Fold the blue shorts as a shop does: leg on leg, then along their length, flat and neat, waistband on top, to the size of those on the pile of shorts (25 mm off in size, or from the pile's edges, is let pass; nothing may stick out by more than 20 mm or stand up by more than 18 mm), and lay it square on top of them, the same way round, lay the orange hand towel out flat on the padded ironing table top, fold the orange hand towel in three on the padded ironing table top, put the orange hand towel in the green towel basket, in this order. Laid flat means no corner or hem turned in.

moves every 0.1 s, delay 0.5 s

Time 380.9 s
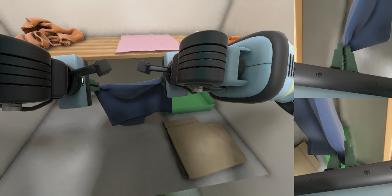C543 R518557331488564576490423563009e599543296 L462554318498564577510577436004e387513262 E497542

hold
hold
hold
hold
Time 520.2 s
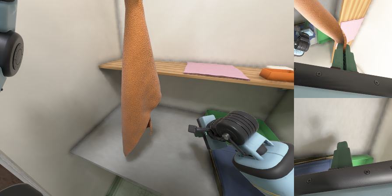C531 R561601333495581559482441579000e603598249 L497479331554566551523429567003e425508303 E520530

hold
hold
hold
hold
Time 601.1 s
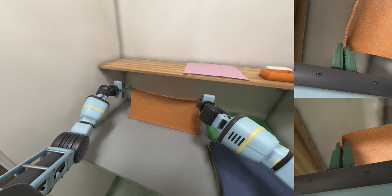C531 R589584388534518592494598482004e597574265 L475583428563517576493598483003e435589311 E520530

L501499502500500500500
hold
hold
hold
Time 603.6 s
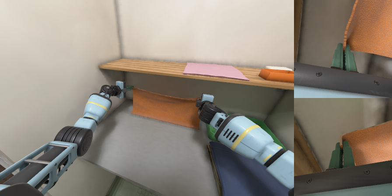C531 R589586388533519593494598482004e597574265 L475585429562518576493598482003e436589311 E520530

R493508480498500500500 L493507480499500500500
R493508480 L492507479498500500500
R493507479499500501500 L492508479498501501500
R492508478498500501500 L492508478
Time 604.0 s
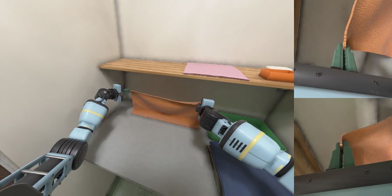C531 R586590380532521592493598481004e603577261 L472588420563520575493598480003e431599305 E520530

R492508477498500501500 L493508477499500500500e490516483
R492509477498500501500 L492508476498500500500e490516482
R492509476e509504491 L492508476498500501500e488514482
R491509475498500500500 L491509476498500501500e487512481
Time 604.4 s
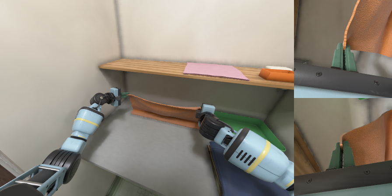C531 R583593371532523592492597479004e607581256 L469592411562522575492597478003e424606298 E520530

R491508475498500501500 L491508475498501501500e487511481
R491509476498500501500 L491508475498501501500
R491509476498500500500 L491509475498500501500
R492508475498500500500 L491509475498500500500
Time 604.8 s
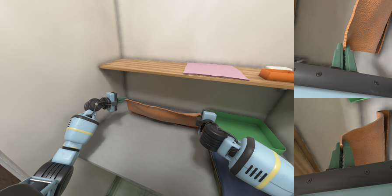C531 R579597360532526591491597476004e611583252 L465595401562524574492597475003e419613290 E520530

R491509475498500501500 L491509475498500500500
R491509475498501501500 L491509475498500501500e490509479
R491509475498501501500 L491508476498500501500e492508479
R491508476498500500500 L492508476e491506478
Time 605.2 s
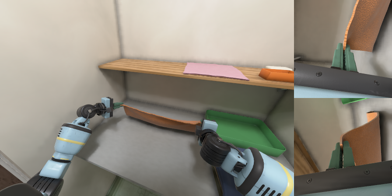C531 R575600349531529591490596473004e614586247 L461599389562527574490596473003e413618281 E520530

R492508476498500500500 L492508475498501500500e490505478
R492509476 L491508475
R491509476499500501500 L491508476498500501500
R491508476498500501500e502505494 L492508477498500501500
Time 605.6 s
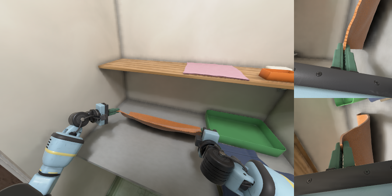C531 R571604338531532589489595470004e616589243 L457603378561530573490595470003e409622271 E520530

R492508478e501504495 L492509478
R493509479499500500500 L492510478499500500500
R493511479498500501500 L493509479498500501500
R493510480 L493510480
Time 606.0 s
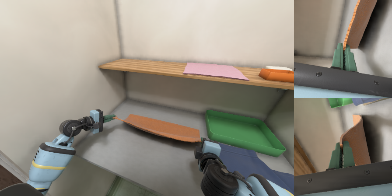C531 R568608327531534589489594468004e617593240 L454606367562532572489594468003e404624261 E520530

R493511482498500500500 L493512482498500500500e498503480
R494512483498500500500 L494513483498500500500e499503480
R494513484498501501500 L495512484498500501500e498501481
R495514484 L494513484e498500481
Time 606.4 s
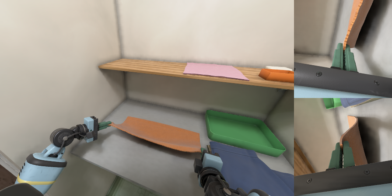C531 R564612317530536588488593466004e617595237 L450611358561534571488593466003e401626251 E520530

R494514485499500500500 L494514485498500500500e498500481
R495514486498500500500 L495514486e499500482
R495513487 L495513487499500501500e499499483
R496513487499500501500 L495513487499500501500e499499484
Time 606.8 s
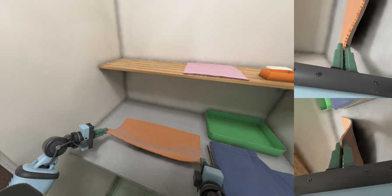C531 R561617309530539587487592463004e616599234 L447616350561536570487592463003e400626241 E520530

R496512488 L496512488498500501500e500499485
R496512488499500500500 L496512488
R496510489 L496511489
R496510490499500500500 L496510490499500500500
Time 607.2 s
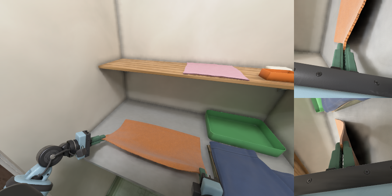C531 R559623303530541586487591461004e615603231 L445622343561538570487591462003e399626233 E520530

R496509491 L496509491
R497509491 L497509491
R497509492 L497509491
R497508492499500500500e499502499 L497507492499500500500
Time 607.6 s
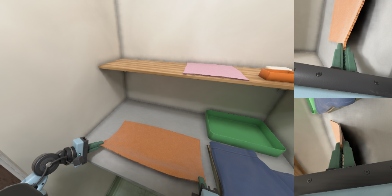C531 R558629298530542586486591460004e614606229 L443627338560540569486591460003e400626226 E520530

R497507492 L497507493
R498506494 L498506494
R499505496 L499504496
hold
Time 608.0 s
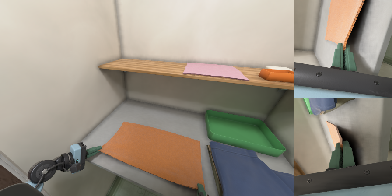C531 R556633294530543585486591460004e613608226 L442631334560540569486590460003e400625221 E520530

hold
hold
hold
R500499500500500501506 L500500500500500500510
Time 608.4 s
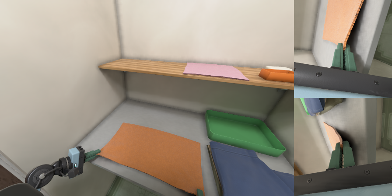C531 R555635291530543585486590459004e613609226 L441633332560541569486590459003e400624218 E520530

R500499500500500501510 L500500500500500500511
R500499499500500500500 L500499498
R499499497 L499499497
R498499494 L498499494
R496499491 L497499491
R495499488 L495499488
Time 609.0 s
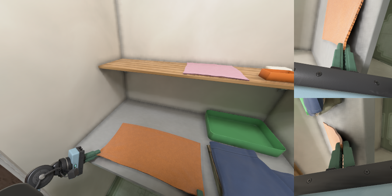C531 R555635291530544585485590459014e613609226 L441634332560541569486590459014e400624218 E520530

R495499486500500500504 L494499486500500500504
R495497485 L495497486
R495495485500500500508 L495494486500500500512e500496486
R495491487 L496490487e500495488
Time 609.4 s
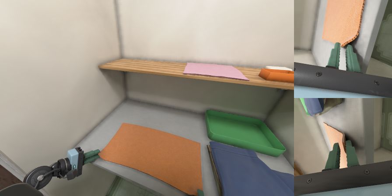C531 R555635290530543585485590459014e613610225 L440633330560541568486590459014e399623216 E520530

R496486489500500500510e494508492 L496486489500500500522e497494491
R497481493e493511489 L497482492e495494495
R499481495e493510492 L498481495e494496499
R499487498e495505496 L500487498
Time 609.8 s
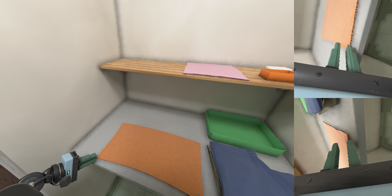C531 R552634283530543585485590459025e612612223 L438632324560541569486590459014e399621209 E520530

R500496500
hold
L500500500
E500502
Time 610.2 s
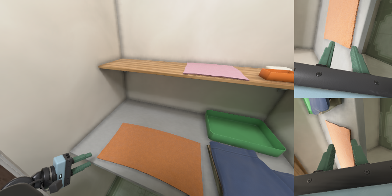C531 R551627279529544585485590459036e609615220 L437625319560541569486590459036e397619206 E520530

E496519
E489547
E482575
E479587
E481578
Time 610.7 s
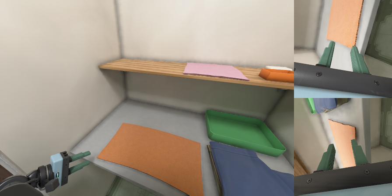C531 R551625279529544585485590459036e609616219 L437623319560541569486590459036e397618206 E520530

E488550
hold
hold
hold
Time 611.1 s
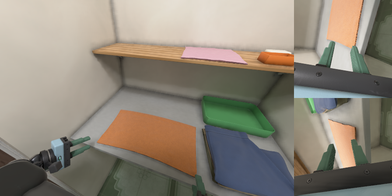C543 R548620282525544587488590458036e609611226 L432618316557541572488590458036e398613202 E517542

hold
hold
hold
R501497505e498503497
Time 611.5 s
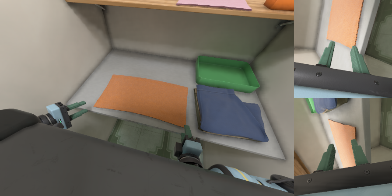C555 R545615287520544588490590458036e609606234 L427613314552541575490590457036e400609198 E514555

R502494511e498504495
R503492514e499501500
R503492515e501496505
R504492515
R504491516
R504491517
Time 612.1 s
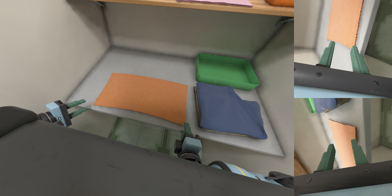C556 R545614288520544588490590457036e609607233 L427613314552541575490590457036e400608198 E514555

R504491519500500500503
R505491520
R505491520
R505491520
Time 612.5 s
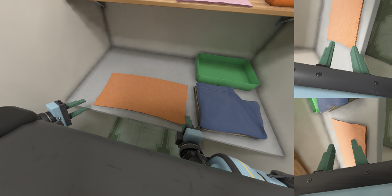C556 R547610295520544588490590458036e609605236 L427613314552541575490590457036e400609198 E514555

R505491521
R506491522499500499500e503489513
R506492522498499499500
R506492523497498499500
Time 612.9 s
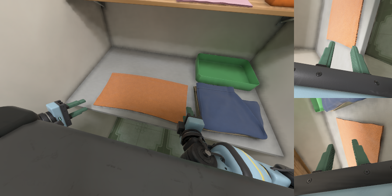C556 R548606303520544588490590458039e610602240 L427613314552541575490590457036e400608198 E514555

R506493523495498498500
R507494524494497498500
R508494525493497497503
R510493526492496497500
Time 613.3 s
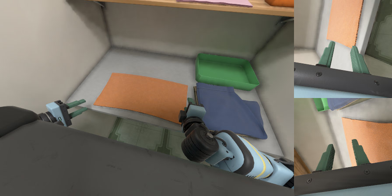C556 R551602313520544587491590457039e611598245 L427613314552541575490590457036e400608198 E514555

R510494525491495497500
R510495524490495496500
R510495524489495496500
R510496523489495496500
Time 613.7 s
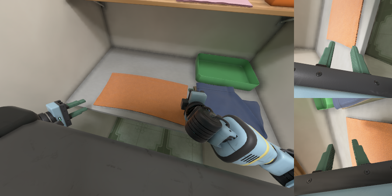C556 R554600323519550584495586450040e612592250 L427613314552541575490590457036e400608198 E514555

R510498520489495495500
R510498518488494495500
R508499516488494495500
R507501513488495496500
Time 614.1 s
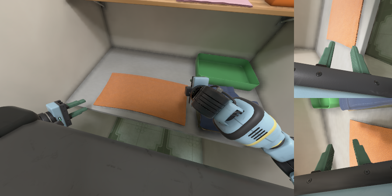C556 R558597335516561577504578437042e612585256 L427613314552541575490590457036e400608198 E514555

R506502511488495496503
R506502511489494495500
R505504510489494495500
R506506509489495496500
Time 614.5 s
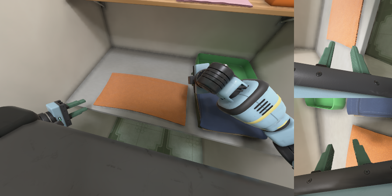C556 R562596344515573567515565425042e611578262 L427613314552541575490590457036e400608198 E514555

R506506509489496496500
R505507508490496496500
R504507507491495496500
R504507506491495496500
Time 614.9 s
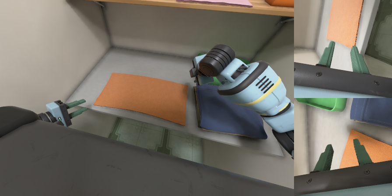C556 R565597349516583554526549417045e607572267 L427613314552541575490590457036e400608198 E514555

R504507506491496496500
R504508505491496497500
R504509504491496497500
R503509503492497497500
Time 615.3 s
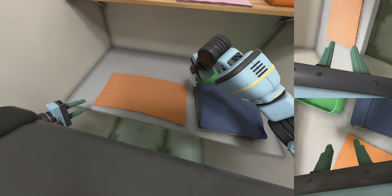C556 R567600353518590541534533412045e603569272 L427613314552541575490590457036e400608198 E514555

R503508503493497497500
R502508502493497497500
R502508501494497497500
R502507500494497497500
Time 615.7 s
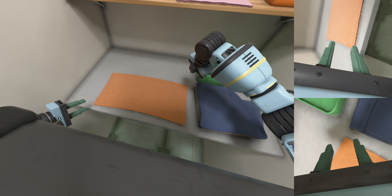C556 R569604355520594529542519411045e597566276 L427613314552541575490590457036e400608198 E514555

R501506500495497498500
R500504500497498499500
hold
R500500500
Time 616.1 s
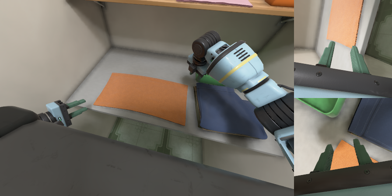C556 R570608356523595519547506412045e592564278 L427613314552541575490590457036e400608198 E514555

hold
hold
L501500501
L504501502499501498500
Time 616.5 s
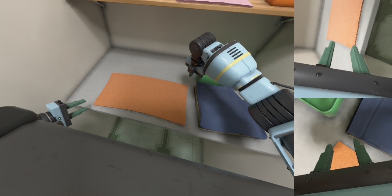C556 R570610356525596514550500413045e590564279 L427613314552541575490590457036e400608198 E514555

L509502503497501496500
L513502505496501494500
L517503506495501492500e506509512
L522503507493501490500e509512515
L527503509492502489500e508512519
L532503510491503488500e507512523
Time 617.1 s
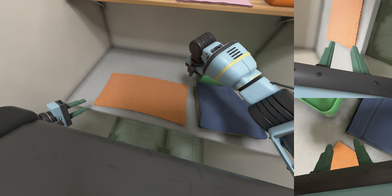C556 R570610356525596514550500413045e590564279 L428613315554541574492590456036e400609199 E514555

L536502510489504487500e509512526
L541500510487504487500
L545499510486505487500
L548498509485506488500
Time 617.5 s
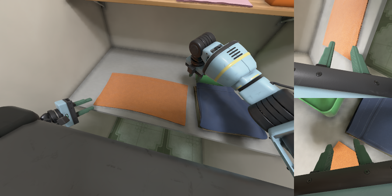C556 R570610356525596514550500413045e590564279 L437615318560539569503586449036e402614206 E514555

L550496507484507489500
L552494505483507490500
L553492503482508492500
L554491501481508494500e516502544
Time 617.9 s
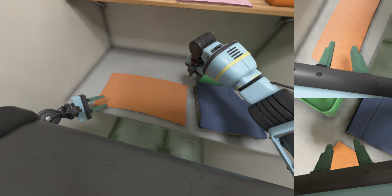C556 R570610356525596515550500413045e590564279 L454615323572537559516574434036e407619219 E514555

L552491499481508497500e515499545
L550492497481508501500e515496545
L547492495481507503500e516492545
L544492493482505506500e516489544
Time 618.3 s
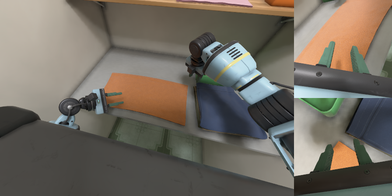C556 R570610356525596514550500413045e590564279 L476613326583536541519552416036e413623236 E514555

L539494492483504509500e515487543
L535495493485502511500e515484543
L530497494486500513500e514481540
L524499495488498515500e514478537
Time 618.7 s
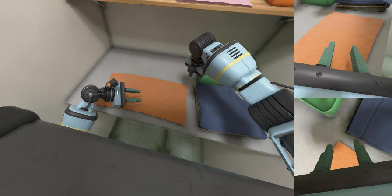C556 R570610356525596514550500413045e590564279 L500609326588543519509525404036e420621257 E514555

L519500496490496516500e513477535
L514501498492494516500e512476532
L510501501494493516500e511475530
L506501504496492516500e510474527
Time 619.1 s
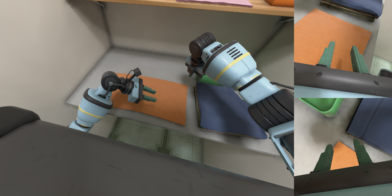C556 R570610356525596514550500413045e590564279 L517607323582558503503501400036e426614275 E514555

L502502506497490516500e509475524
L500501508499489514500e508476521
L498500508500490513500e507478518
L496499509501490512500e506479516
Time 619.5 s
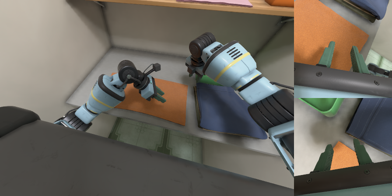C556 R570610356525596514550500413045e590564279 L525607322566575498512487402036e431603290 E514555

L496499509502490510500e505481513
L496499509502491508500e504483511
L496498508502493507500e503486509
L496499507502494505500e502489506
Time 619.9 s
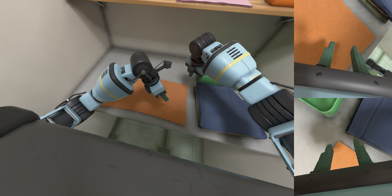C556 R570610356525596514550500413045e590564279 L525608325547588504530489405036e435593299 E514555

L497499505502495504500e501492504
L498499503e501495503
L499500501500499501500
hold
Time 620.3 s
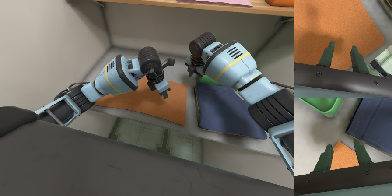C556 R570610356525596514550500413045e590564279 L524607328532594512544496410036e437585304 E514555

hold
hold
B500500501
B501499507
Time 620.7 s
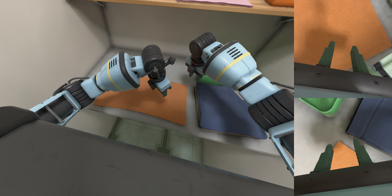C556 R570610356525596514550500413045e590564279 L522607330527595515550500413036e437582306 E514555

B502498517
B503497529
B505496540
L500500500 B506494549
B507493557
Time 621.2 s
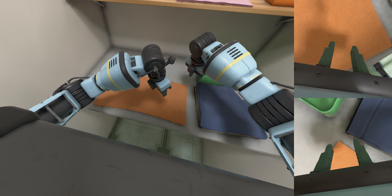C556 R570610356525596515550500413045e589564280 L522607330527595515550500413036e437582305 E514555

B508493564
B508493569
B509492574
B509492576
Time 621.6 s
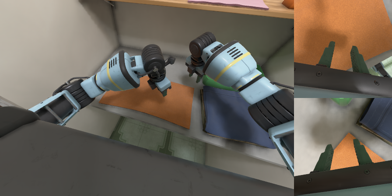C556 R570610356525596515550500413045e589564281 L522607330527595515550500413036e436582305 E514555

B509492578
B509492577
B509491575
B509492571
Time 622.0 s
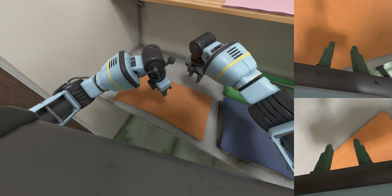C556 R570610356525596514550500413045e588564282 L522607330527595515550500413036e435582304 E514555

B508493566
B507494560
B506494553
B505495543
